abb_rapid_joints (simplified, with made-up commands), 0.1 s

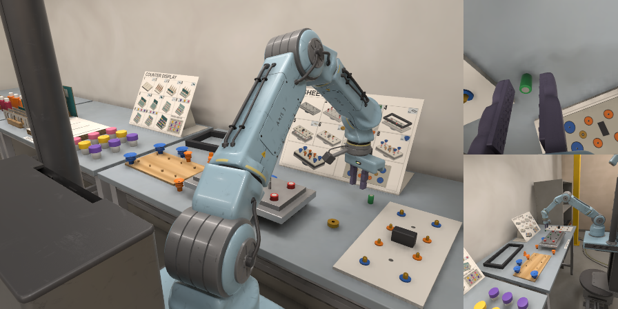R joints -12 47 -18 84 1 60 -8, 652 15 923, 0 0 -100, 33 94 0, 25. Torso joints 529. Base. Camera -245 -325 1370, 69 62 -37, 66 -75 -4
MoveAbsJ [-12.2,47.3,-18.0,84.1,1.1,59.7,-7.6], v10, fine, tool0;
g_MoveTo 24.8;
Set_torso [529.3];
Set_base [0.0,0.0,0.0];

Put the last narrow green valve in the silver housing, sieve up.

MoveAbsJ [-9.3,51.2,-17.5,78.9,0.9,60.9,-9.4], v300, fine, tool0;
